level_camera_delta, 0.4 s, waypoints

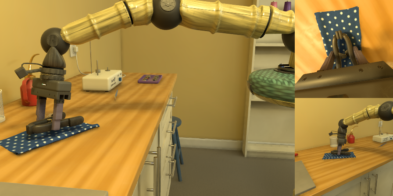R -274 260 785, -12 98 -17, -82 0 58, 57. Camera 293, 0 23 97, 100 0 0

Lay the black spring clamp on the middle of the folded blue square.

R499515495500500500490
